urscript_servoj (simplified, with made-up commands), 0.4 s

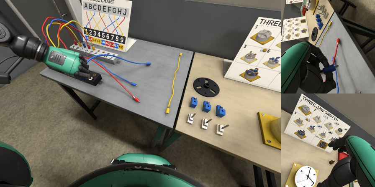R joints 70 124 -26 114 -78 88 -148, 296 -500 423, 1 0 -100, 86 -51 1, 96, tips 15 -12 123, 21 106 124, 4 106 125, -13 107 122, -28 104 102. L joints 7 72 7 121 110 -73 -85, 411 253 164, 43 -12 -90, 25 97 -1, 2, tips 19 -34 106, 18 -56 108, 6 -45 63, -10 -43 56, -22 -42 51. Torso joints 251. Base. Head 5 48. Camera 127 7 473, 57 6 -82, 8 -100 -1
right: servoj([1.2276, 2.1652, -0.4541, 1.9830, -1.3546, 1.5385, -2.5791])
right: rq_move(0)
right: set_thumb([0.015, -0.012, 0.123])
right: set_index([0.021, 0.106, 0.124])
right: set_middle([0.004, 0.106, 0.125])
right: set_ring([-0.013, 0.107, 0.122])
right: set_little([-0.028, 0.104, 0.102])
left: servoj([0.1252, 1.2575, 0.1207, 2.1142, 1.9128, -1.2807, -1.4900])
left: rq_move(250)
left: set_thumb([0.019, -0.034, 0.106])
left: set_index([0.018, -0.056, 0.108])
left: set_middle([0.006, -0.045, 0.063])
left: set_ring([-0.010, -0.043, 0.056])
left: set_little([-0.022, -0.042, 0.051])
set_torso([0.251])
set_base([0.000, 0.000, 0.0000])
set_head([0.0835, 0.8416])

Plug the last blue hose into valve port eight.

left: servoj([-0.1401, 1.0645, 0.3607, 2.1317, 1.6804, -1.0964, -1.5757])
left: rq_move(255)
left: set_thumb([0.020, -0.051, 0.094])
left: set_index([0.024, -0.034, 0.091])
left: set_little([-0.021, -0.042, 0.051])
set_head([0.0835, 0.8403])
